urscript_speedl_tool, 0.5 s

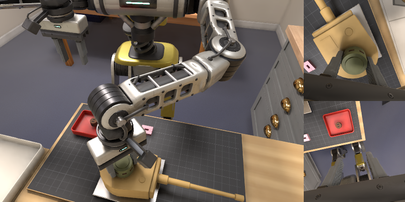R -222 333 495, 0 100 0, -97 0 23, 50. L -71 460 232, 0 100 0, -83 0 -56, 49. Base. Camera 555, 0 72 70, 100 0 0

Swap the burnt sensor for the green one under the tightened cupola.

speedl(in_tool([0.000, 0.000, 0.000, 0.00, 0.00, 0.00]), a=5) # right
rq_move(138) # right
speedl(in_tool([0.000, 0.000, 0.000, 0.00, 0.00, 1.55]), a=5) # left
rq_move(165) # left
set_base([0.000, 0.000, 0.000])
